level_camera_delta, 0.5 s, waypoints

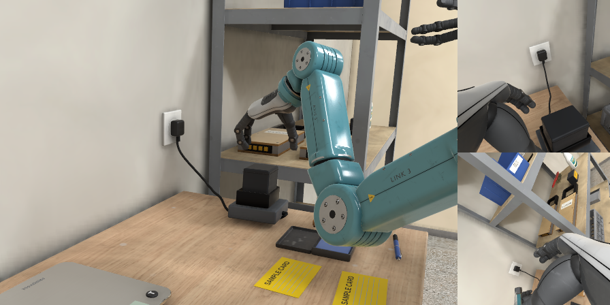R 367 -74 878, -100 4 2, 3 41 91, 96, tips 15 -12 123, 21 106 124, 4 106 125. L 92 180 957, 15 90 42, 95 -1 -32, 86, tips 15 3 124, 21 -97 126, 4 -98 125. Camera 1248, 1 21 98, 100 -3 0

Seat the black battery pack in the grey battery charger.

done
